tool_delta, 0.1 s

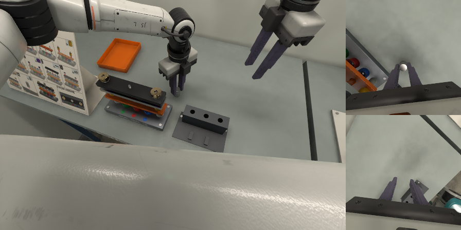R 245 310 325, 0 100 0, 16 0 -99, 46. L 18 469 369, 0 100 0, 78 0 63, 28. Base. Head 5 62. Camera 507, 0 88 47, 100 0 0

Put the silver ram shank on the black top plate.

R500500500500500500500 L500500500500500500488 B500500500
